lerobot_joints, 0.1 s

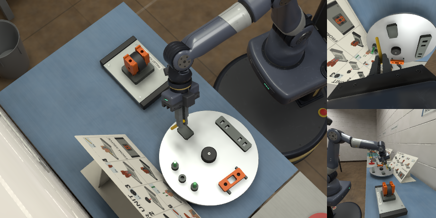R joints -7 29 67 31 69 73, 585 177 125, 20 51 -84, -92 -19 -34, 9. Torso joints 391. Base. Camera 842 655 1482, -15 -37 -92, -90 44 -2
{"j1.pos": -7.4, "j2.pos": 29.4, "j3.pos": 66.8, "j4.pos": 31.0, "j5.pos": 69.4, "j6.pos": 73.2, "grip.pos": 8, "t1.pos": 391.1, "forward.pos": 0.0, "left.pos": 0.0, "turn_left.pos": 0.0}

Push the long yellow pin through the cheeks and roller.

{"j1.pos": -4.1, "j2.pos": 24.5, "j3.pos": 74.2, "j4.pos": 26.3, "j5.pos": 66.5, "j6.pos": 56.9, "grip.pos": 0, "t1.pos": 391.1, "forward.pos": 0.0, "left.pos": 0.0, "turn_left.pos": 0.0}
